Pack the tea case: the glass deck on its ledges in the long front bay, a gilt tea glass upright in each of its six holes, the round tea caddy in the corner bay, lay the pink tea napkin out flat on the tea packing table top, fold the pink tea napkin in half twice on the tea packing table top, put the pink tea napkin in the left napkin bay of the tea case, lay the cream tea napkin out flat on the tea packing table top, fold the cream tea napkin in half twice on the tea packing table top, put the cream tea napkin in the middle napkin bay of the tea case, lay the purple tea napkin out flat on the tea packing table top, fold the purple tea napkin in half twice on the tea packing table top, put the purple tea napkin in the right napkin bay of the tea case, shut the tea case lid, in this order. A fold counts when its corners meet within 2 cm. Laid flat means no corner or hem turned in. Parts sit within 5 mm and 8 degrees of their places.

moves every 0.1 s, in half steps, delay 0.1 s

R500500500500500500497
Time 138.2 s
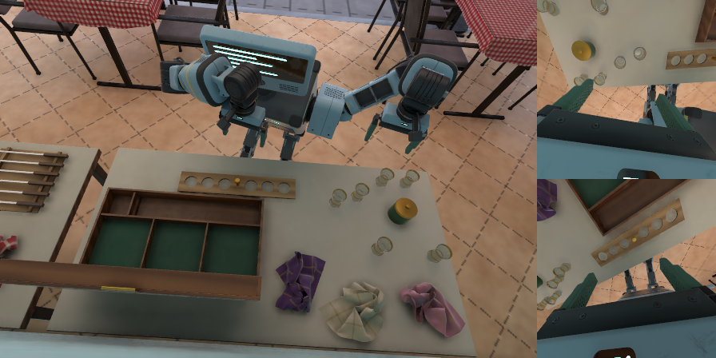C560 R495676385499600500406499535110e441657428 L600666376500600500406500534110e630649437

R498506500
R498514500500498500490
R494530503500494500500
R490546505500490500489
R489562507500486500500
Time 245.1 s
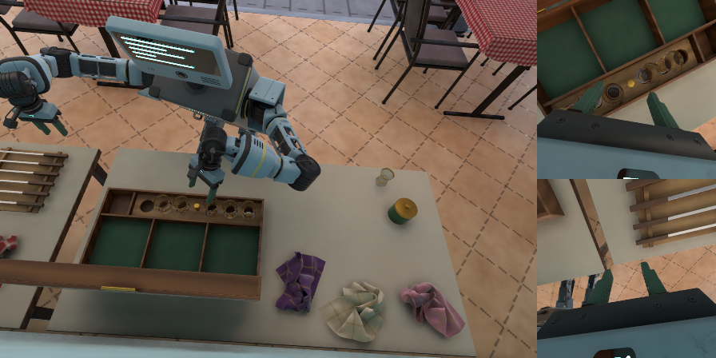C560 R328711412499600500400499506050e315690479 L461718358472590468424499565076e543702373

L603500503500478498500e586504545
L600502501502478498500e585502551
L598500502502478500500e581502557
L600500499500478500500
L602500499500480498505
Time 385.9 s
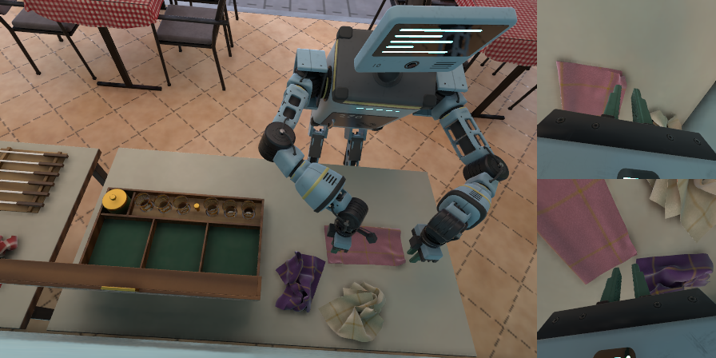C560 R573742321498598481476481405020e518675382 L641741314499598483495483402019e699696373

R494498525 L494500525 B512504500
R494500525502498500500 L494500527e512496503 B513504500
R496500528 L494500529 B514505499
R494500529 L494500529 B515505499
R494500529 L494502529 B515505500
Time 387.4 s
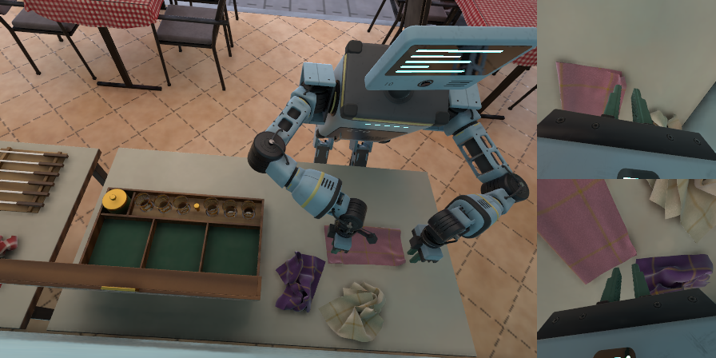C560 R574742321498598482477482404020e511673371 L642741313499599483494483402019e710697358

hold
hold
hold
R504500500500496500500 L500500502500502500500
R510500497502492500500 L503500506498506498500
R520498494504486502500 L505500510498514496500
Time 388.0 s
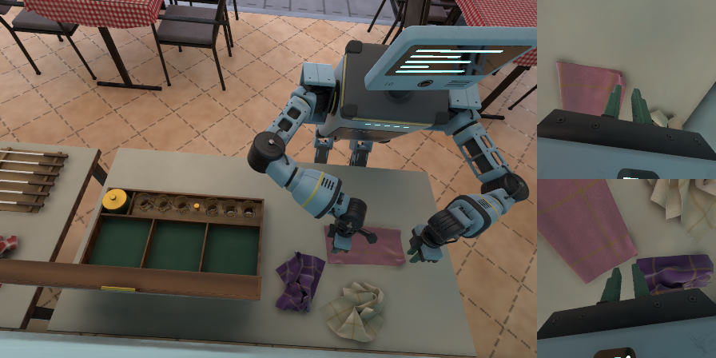C560 R574742321499598482479482404020e512673370 L641741314499598483493483402019e710697358

R525498492504480502500 L505502514498518496500
R532498493504472502500 L506502518496522494500
R536498493504468502500 L506502522496526494500
R538496493506468501500 L508500523496528494500
R538498493506468503500 L510502523495528492500
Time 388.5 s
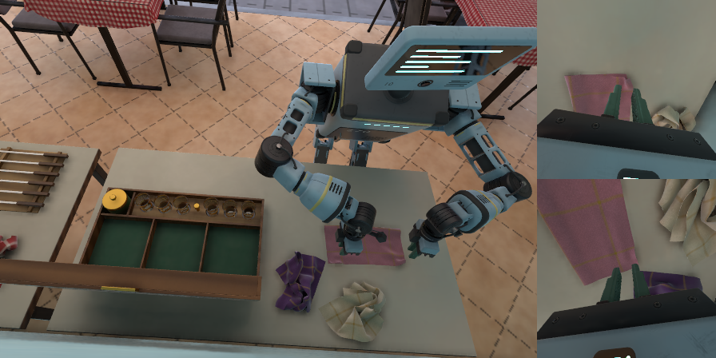C560 R582742319501599486502486401020e519674366 L643741318500598479473480406019e714697360

R537498491506468503500 L508502523495526492500
R538498493506470501500e539498485 L508502521496526494500
R537498491506470501500 L508502521496528494500
R537498489504468502500 L506502524496528494500
R539498489504468502500 L508502523493526493500e517492507
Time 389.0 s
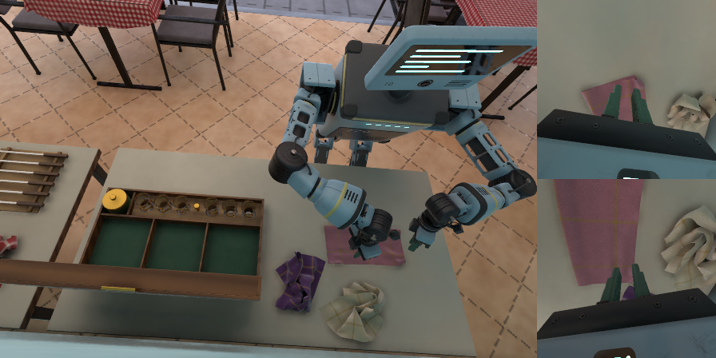C560 R592741317502600493532493406020e530675362 L645742325500597474448478418019e719697362

R539498491506468501500 L508502523493526493500e517490507
R537498491506468501500 L508500523496526494500
R537498491504470504505 L506502522496526494505
R542502496502470504500 L504504518495526492500
R544504502500468502500 L501506514495526492500
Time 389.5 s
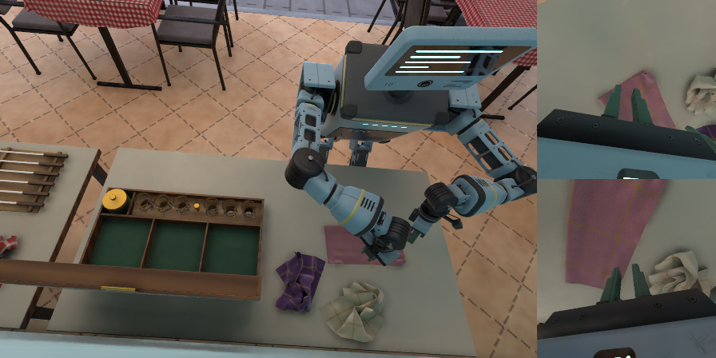C560 R603741314500600498559499419025e543677359 L647742331499595469427478435024e723696364

R547506504498468502500e546500494 L497508512495526492500
R549508506498468502500e546500496 L495510510495526492500
R549510504498468502500e544504498 L495512510493528491500
R547512504498468504503 L497512510493528491503
R549510506498468504500 L495508510495526492500
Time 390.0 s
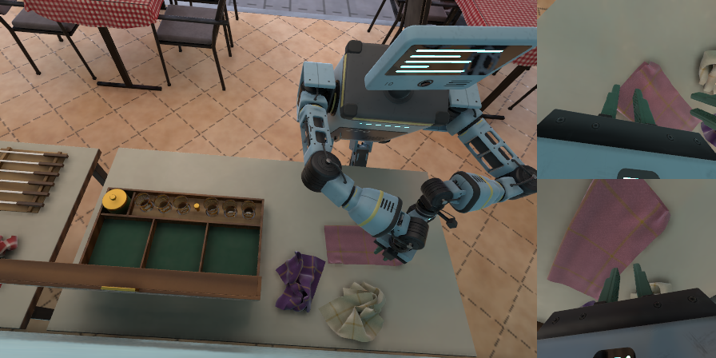C560 R616743315499600498581500441026e556678359 L646745334498593464412482457024e723696364

R549510506498468502500 L495508510495526492503
R547510504498468502500 L495508510493526493500
R549510504498468502504 L495508510493526493500
R550510504498468502500 L495510510493526491500
R547508504498470502500 L495512508495524490500e496494496
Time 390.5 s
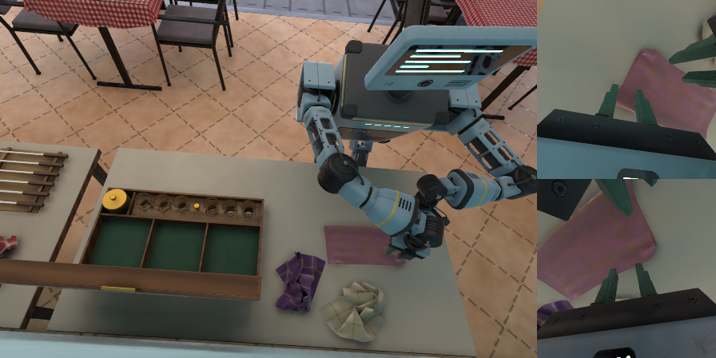C560 R628745316497600496594502466032e566680359 L645747336496592460403486479030e724696365

R526504502498482502500 L497506506498514496500
R508502499e506522501 L498502502498504500505
Re494534501 L500500500500500500500
Re496534500
R506502499500496500505e504526504 L500500500500504498500
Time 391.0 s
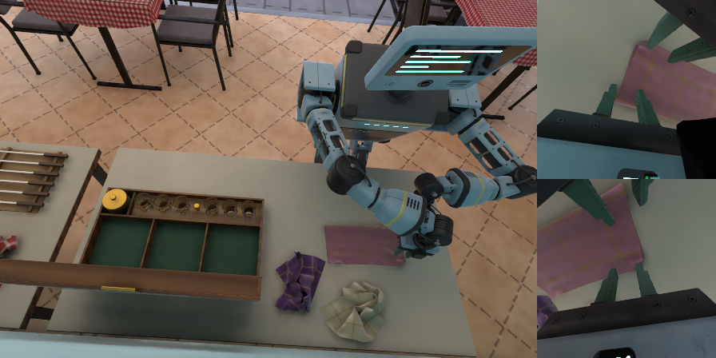C560 R635746317496600495598503480032e572686360 L644749338495591458401490491035e724695365

R524508504498484502500e529518506 L496504504498514496500
R539516505498476502500 L495510506496520494500
R530532503500482502497 L497520506496518494500
R514542501500492500500 L496526504496512496500
R504538500 L498524502498506498500
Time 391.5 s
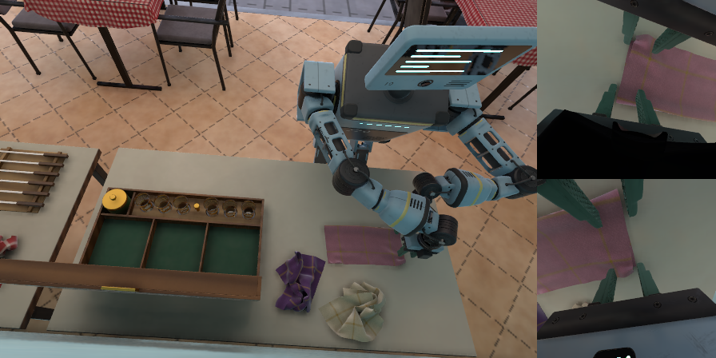C560 R641750318496600494600504493036e579691363 L643751339493590457400494503035e724696365

R502524500 L498518502
R502512500 L500510502
hold
hold
hold
